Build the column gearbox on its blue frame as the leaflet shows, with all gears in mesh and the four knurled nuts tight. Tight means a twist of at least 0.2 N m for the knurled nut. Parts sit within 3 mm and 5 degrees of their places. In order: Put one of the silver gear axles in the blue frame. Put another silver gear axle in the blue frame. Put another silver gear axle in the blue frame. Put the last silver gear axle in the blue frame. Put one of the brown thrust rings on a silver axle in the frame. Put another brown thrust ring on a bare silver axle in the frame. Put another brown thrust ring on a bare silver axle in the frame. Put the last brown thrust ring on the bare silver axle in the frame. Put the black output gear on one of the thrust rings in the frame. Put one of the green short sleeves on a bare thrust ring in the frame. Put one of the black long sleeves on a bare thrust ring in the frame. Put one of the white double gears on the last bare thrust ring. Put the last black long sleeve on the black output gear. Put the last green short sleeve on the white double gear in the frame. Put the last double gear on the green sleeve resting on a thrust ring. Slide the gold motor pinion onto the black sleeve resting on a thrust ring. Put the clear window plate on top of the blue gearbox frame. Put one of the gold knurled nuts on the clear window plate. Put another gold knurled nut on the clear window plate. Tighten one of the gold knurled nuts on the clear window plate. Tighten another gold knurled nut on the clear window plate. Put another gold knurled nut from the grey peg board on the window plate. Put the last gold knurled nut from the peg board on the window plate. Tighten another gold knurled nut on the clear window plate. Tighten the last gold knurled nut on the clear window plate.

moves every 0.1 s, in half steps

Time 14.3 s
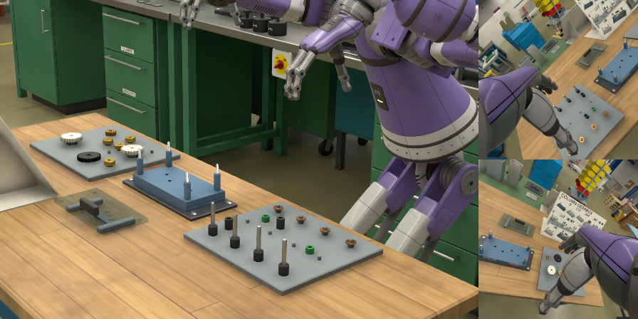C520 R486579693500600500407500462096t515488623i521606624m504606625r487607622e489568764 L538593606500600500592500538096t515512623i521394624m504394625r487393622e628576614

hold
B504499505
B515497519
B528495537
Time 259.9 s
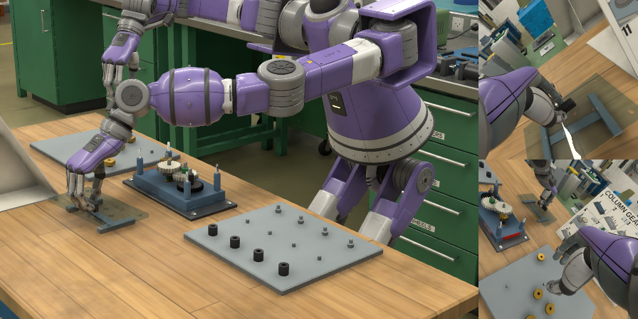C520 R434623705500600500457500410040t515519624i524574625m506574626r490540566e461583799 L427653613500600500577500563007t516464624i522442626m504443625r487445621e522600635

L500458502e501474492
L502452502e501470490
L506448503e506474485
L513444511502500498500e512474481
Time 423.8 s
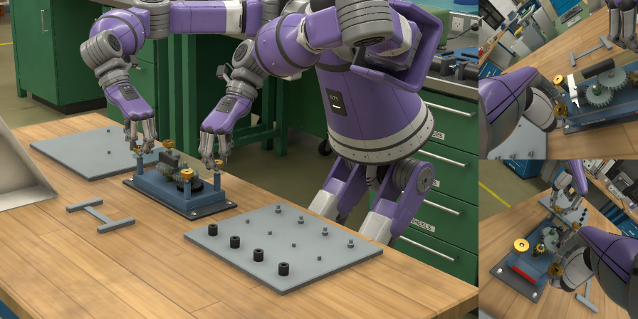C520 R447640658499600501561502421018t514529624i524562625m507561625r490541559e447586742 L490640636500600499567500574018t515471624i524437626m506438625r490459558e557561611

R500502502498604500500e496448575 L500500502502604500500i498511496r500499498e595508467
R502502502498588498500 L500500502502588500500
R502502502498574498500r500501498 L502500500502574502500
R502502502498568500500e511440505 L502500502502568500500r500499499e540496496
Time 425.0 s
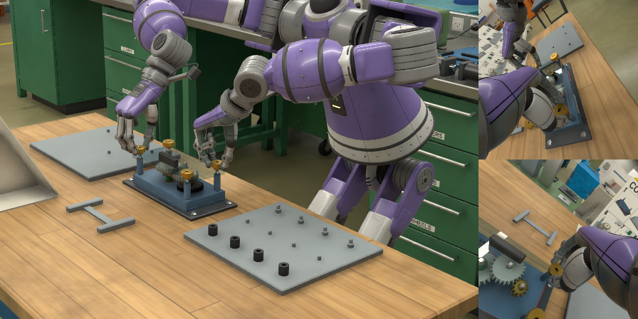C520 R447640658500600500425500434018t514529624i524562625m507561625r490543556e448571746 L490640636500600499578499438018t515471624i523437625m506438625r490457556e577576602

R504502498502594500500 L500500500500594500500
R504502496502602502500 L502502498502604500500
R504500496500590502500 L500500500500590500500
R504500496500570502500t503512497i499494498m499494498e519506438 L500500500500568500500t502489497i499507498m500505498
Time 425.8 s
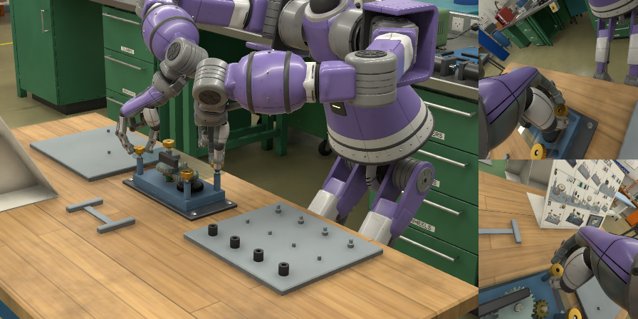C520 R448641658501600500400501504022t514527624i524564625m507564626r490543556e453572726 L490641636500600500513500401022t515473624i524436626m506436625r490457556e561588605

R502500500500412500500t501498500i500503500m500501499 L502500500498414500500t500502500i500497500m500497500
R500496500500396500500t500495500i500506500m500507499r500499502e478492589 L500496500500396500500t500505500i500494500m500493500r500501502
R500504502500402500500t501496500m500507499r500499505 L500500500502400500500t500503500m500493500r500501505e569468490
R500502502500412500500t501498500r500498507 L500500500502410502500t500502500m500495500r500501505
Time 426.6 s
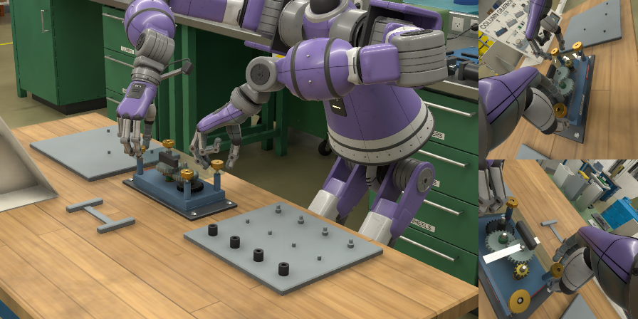C520 R448640658499600501469501405032t515523624i523570625m507571625r490540565e448571752 L491641636501600500599499485033t515477624i524429626m506429625r490459565e581577601

R496498498498428498500r500500501 L500498500500426500500
R498500498498430498500 L498500500500428502500
R498500498498430500500 L496498500500428502500
R498502500500424500500 L498500500500424500500
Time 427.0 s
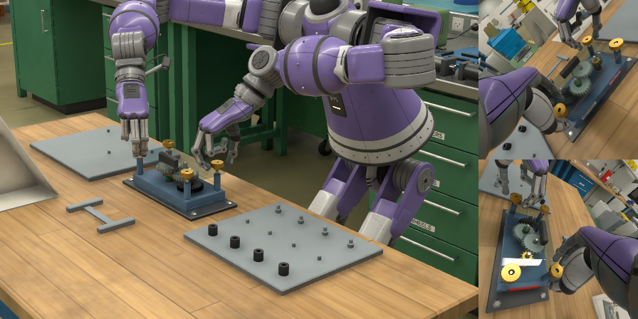C520 R448640658500600500513500401032t515523624i523570625m507571625r490540566e447577754 L491640636500600500595500531033t515477624i524429626m506429625r490460566e576579602

R498502500500416500500 L500502500500416500500
R500502500500408500500 L500502500500408500500e412494522
R500500500500394500500 L498502500500396498500
R500500498500386500500 L498500500500388498500e390498542
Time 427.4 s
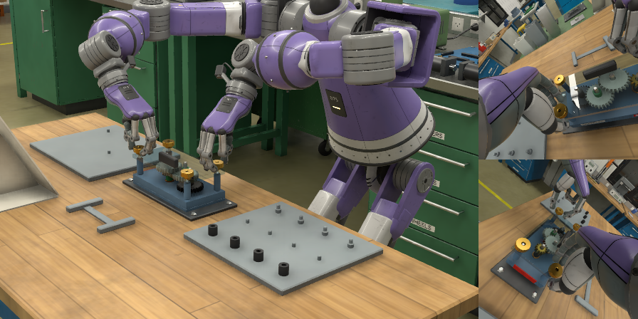C520 R447640658499600500572500431032t515524624i523570625m507571625r490540566e447587742 L490640636499600500555500583033t515477624i524429626m506429625r490460566e559579606

R500502498502382500500 L500502502500382498500e391466556
R502500498502390502500 L500502502500390496500e406436565
R502498500500406502500 L500498502500406498500e432430560
R500500502502430502500t500503500i500496500m500497500 L502498502500430498500t500496500i500505500m500504500e453448549
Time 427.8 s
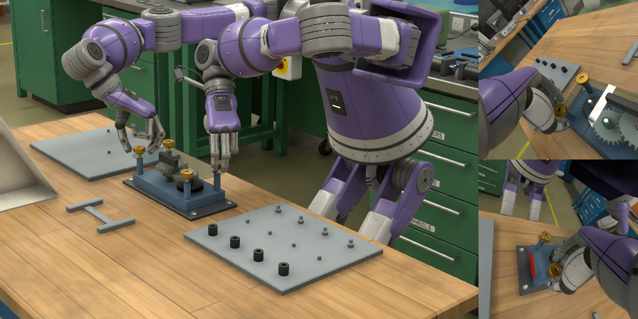C520 R448640658501600498600499503032t515524624i523570625m507571625r490540566e455588718 L490640636499600500480500598033t515477624i524429626m506429625r490460566e541569617

R500502502502456504500i500495500m500496500 L502500500500456498500t500495500i500506500m500505500
R500498500502476504500t500503500i500495500m500496500 L500498500500476500500t500495500i500506500m500505500
R498498500502490504500t500503500i500495500m500496500 L498500500500490500500t500495500i500506500m500505500
Ri500495500m500496500 Lt500496500i500506500m500505500
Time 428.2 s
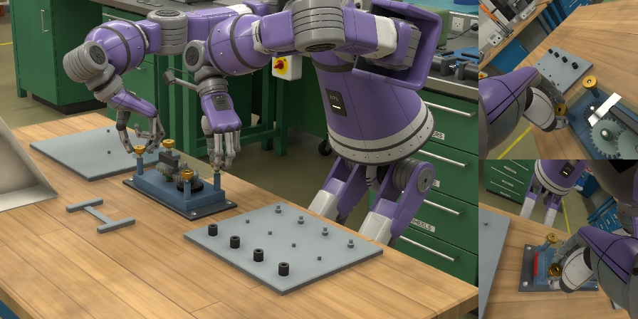C520 R448640658500600499597500525023t515527624i524564626m507566625r490540566e459588711 L490640636500600500459500591022t515472625i524436626m506435626r490460566e537566621

Rt500503500i500495500m500496500 L500500500t500501500i500501500m501505500
Rt500498500i500500499m500495500 Lt500497499i499504499m500501499
Ri500500499m500495500 Lt501489497i499507498m500504498r500500498
Rt500505499i499495498m500499499 Lt501484496i499509497m500505497r500500497
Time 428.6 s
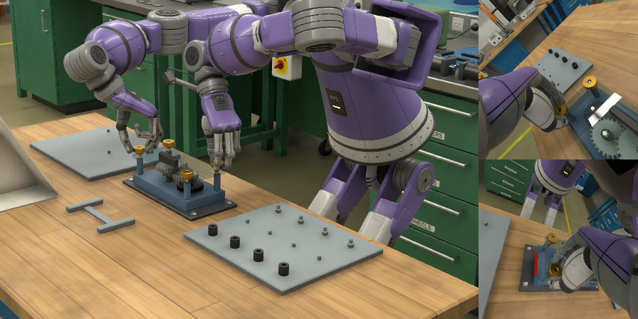C520 R448640658500600500597500525023t515525624i524564625m507562626r490540566e459588711 L490640636500600500459500591020t515471624i524437626m506437625r490459565e537566621

R498502500500516500500t501513497i499491498m499496497r500501498 L500500502500518500500t501486496
R498502500500542500500t502519495i499488497m499493496r500500497 L500500500500542500500t502486496i498509497m500506497r500500497
R498502500500574500500m499492497 L500500500500572500500r500500497e536480480
R498502500500598500500i498488497r500500497e450498610 L500500500500598500500t501486496i498509497
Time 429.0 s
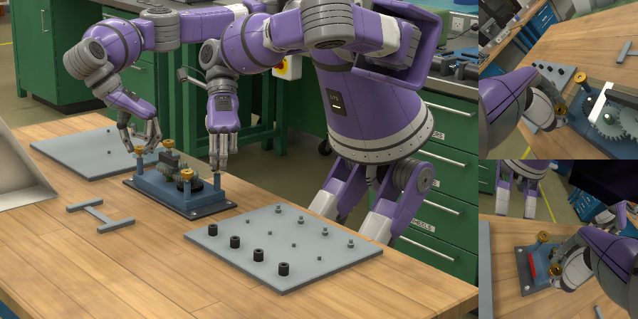C520 R447640658499600500599501486018t514529624i525562625m506561624r490540563e454589720 L490640636500600500498500600019t515470624i524437626m506437625r490459561e541564618

R498502502498612500500r500500497 L500500500500612500500t501484495i498510497m499507498r500500497
R500502502498618500500i497488496e466488628 L500500500500614500500t501482494i498511496m500508497e592492456
R500500502498614498500t504517495m500495498r500500497 L500500500500610500500t501481494m500508497r500499497
R500502502498606498500e490466590 L500500500500604500500e597506463
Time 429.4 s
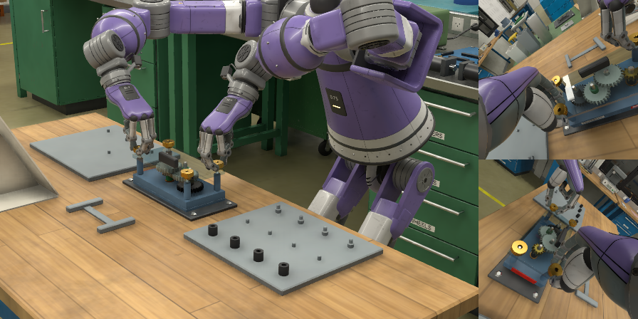C520 R447640658499600501556501417017t513529624i524562625m506560624r490540560e447586744 L490641636500600500572500569018t515470624i524437625m506438625r490459558e559562609

R500502502498598498500e499446563 L502500500502596500500r500499498
R502502502498584498500t505517495r500501498 L502498500502582500500r500499498
R502502502498574500500 L500500500500574500500
R502502502498570500500 L502500502500568500500e538492498
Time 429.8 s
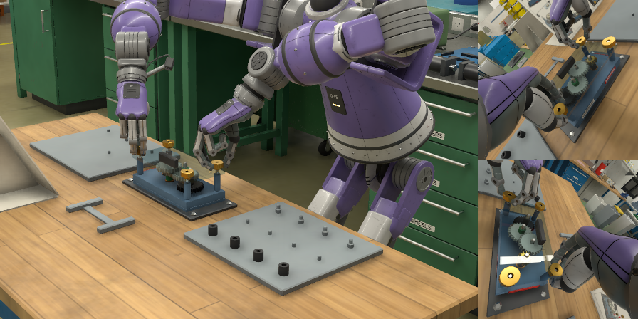C520 R447640658499600501500501400017t513529624i524562625m506561624r490541557e447575754 L490641636500600499599500516018t515469624i524437625m506437625r490458556e574563605

R504502502500564500500t506517495r500501499e504480498 L502500502502564500500
R504502502500562500500 L500500500502562500500
R502502500500560500500 L500500500500558500500e510512495
R502502500498560500500r500501499 L500500500500558500500e512552483
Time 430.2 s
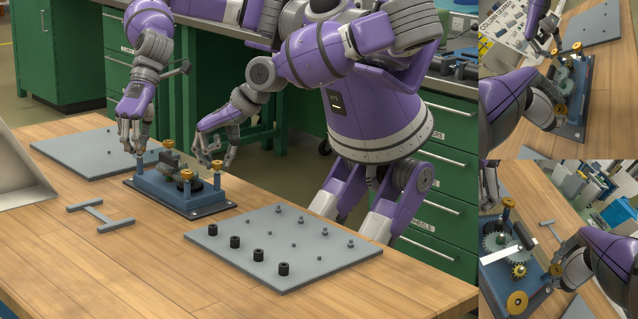C520 R447640658500600501461501408018t514529624i524561625m506561624r490542557e448572752 L490641636500600499597500477018t515469624i524437625m506437625r490458556e577562605

R502502500500566500500 L500500500500564500500e512582477
R502502500500572500500 L500500500500572500500
R504502500500574500500 L500500500502576500500
R504502498500588500500e512496426 L500500500500588500500e457576497
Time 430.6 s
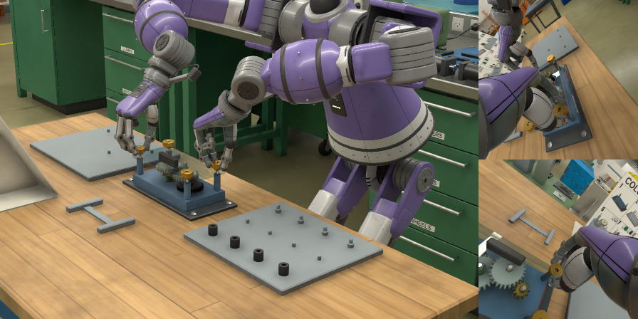C520 R447640658501600500417500445018t514529624i524561625m506561624r490543556e449571744 L490641636501600500569499427018t515470624i524437625m506437625r490458556e576576602

R502502498502604500500 L500500500500602500500
R504500498502600502500e524500409 L500500500502600500500
R504500498500580502500t505516496m500496499 L500500502500580500500t502484495i499510497r500499500
R504500500500556502500t502507499i499495499m500498500 L500500502498554502500t501493498i499505499m500504499
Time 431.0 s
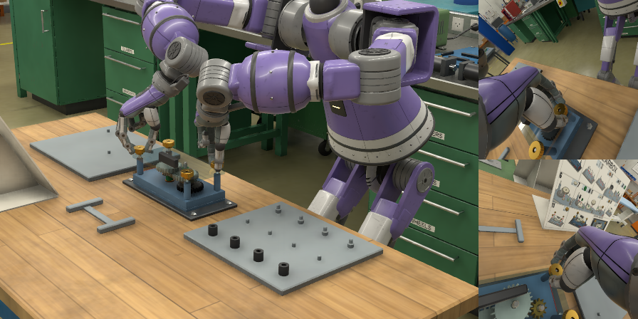C520 R447640658500600500400500508018t514529624i524561625m506562625r490543556e453571727 L490641636500600500510500400018t515470624i524438625m506438625r490457556e562587604

R504500498500532500500t500499500i500501500m500499500 L500500502498532500500t500499500i500499500m500499500r500501500
R502500498502498500500i500501500m500500499 L502500500500500498500t499500500m500498500r500501500e498494500
R502502500502464500500t500498500i500502500m500501499e492490523 L502500500500466498500t499501500i500498500m500497500e529490491
R502502500500430500500t500498500i500502500m500502500 L502500500498428500500t500501500i500497500m500497500
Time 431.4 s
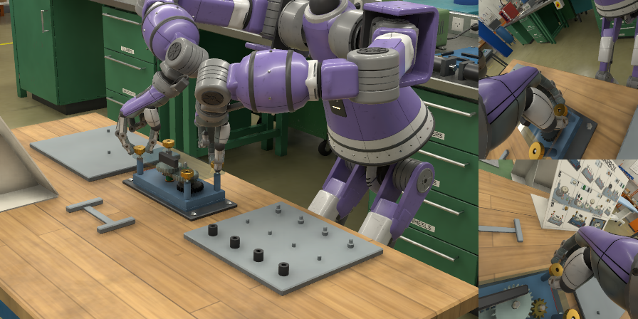C520 R448640658500600501400500498022t514527624i525564626m506564625r490543556e453572726 L490640636500600500519500402023t514473625i524435626m506435625r490458556e562586604

R502500500500402500500t500496500i500504500m500504500e475492583 L500500500498400500500t501503500i500496500m500496500e586482480
R500502502500396500500t500495500i500507500m500506500r500498504 L500500500500396502500t501505500i500495500m500495500r500501504
R500498502500406498500t501497500i499506500m501506500r500499505e483504582 L500498500500406502500t500504500r500502507e562458493
R498500500500414498500t501499500r500499506 L500500500500414502500r500501508
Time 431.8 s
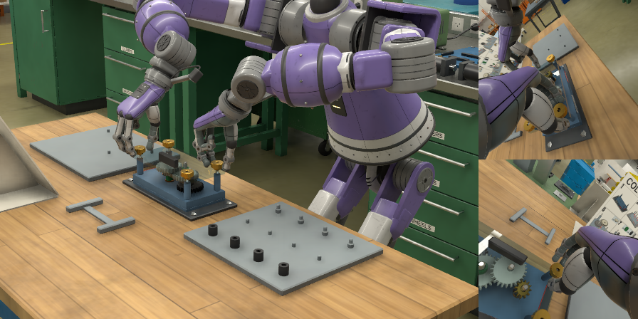C520 R448640658500600501426501432033t515523624i524570626m506570625r490542560e449571743 L490641636501600499579499439032t515477625i524430626m506430625r490460561e577581601

R498500500498422498500m501501500r500499506e494502557 L500498500502422502500r500501506
R498500500498428498500r500499505e498492540 L502500502502428502500r500500504e515478504
R498500500500430500500 L502500502500430500500e508498499
R498500500500430500500 L500500502500430500500
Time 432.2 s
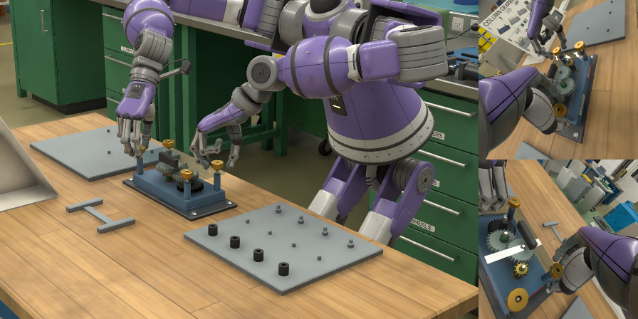C520 R448641658499600501466501406033t515523624i523571626m507570625r490541565e448571752 L491641636501600500598499482033t515477625i524430626m506430625r490460566e581576602

R498500500500430498500 L498500500500430500500
R498500500498430498500 L498500500500430500500
R498500500498430500500e492560499 L498500500500428502500
R500500500500422500500 L498500500500420500500e440494507
